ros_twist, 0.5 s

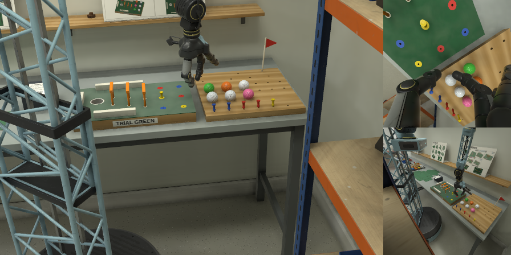R 534 -139 95, 11 4 -99, 99 5 11, 24, tips 0 -25 176, 30 125 157, 0 22 178, -30 122 159. Base. Camera -861 -1033 832, 73 48 -50, 53 -85 -3

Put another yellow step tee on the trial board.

twist: {linear: {x: 0.076, y: -0.216, z: -0.002}, angular: {x: -0.03, y: 0.03, z: -0.19}}
gripper: {position: 0.024}
thumb: {thumb_x: 0.000, thumb_y: 0.000, thumb_z: 0.000}
index: {index_x: 0.000, index_y: 0.000, index_z: 0.000}
middle: {middle_x: 0.000, middle_y: 0.000, middle_z: 0.000}
ring: {ring_x: 0.000, ring_y: 0.000, ring_z: 0.000}
cmd_vel: {linear: {x: 0.000, y: 0.000}, angular: {z: 0.000}}
